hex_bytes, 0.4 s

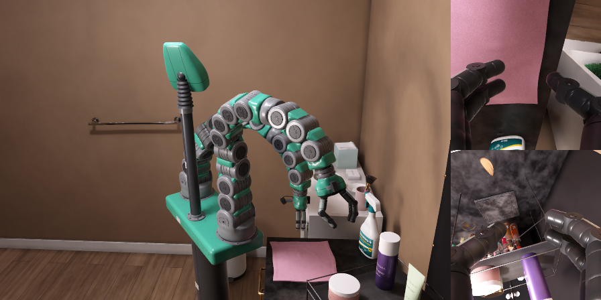R 326 691 1047, 28 90 -33, 95 -23 20, 40, tips 0 -29 146, 12 28 147, -12 28 147. L 269 969 1458, -1 100 0, 6 0 100, 44, tips 0 31 145, 12 -30 147, -12 -30 147. Camera 1095, -2 38 92, 100 6 0

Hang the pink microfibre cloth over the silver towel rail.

64D62783687D7CF972AEC8008008008008008008008008007FB7F5806800800800A5F800800800800800800800800800
